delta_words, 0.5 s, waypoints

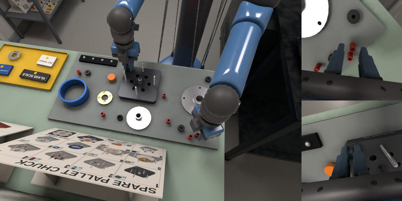R -98 609 473, 0 100 -1, 98 0 -21, 13. L 156 601 192, 0 100 0, 31 0 -95, 32. Base. Camera 659, -1 89 46, 100 1 0

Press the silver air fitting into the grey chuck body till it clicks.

R down 5 near 1 tipaway 0 close 13 L left 1 down 1 near 2 tipaway 0 B500500500
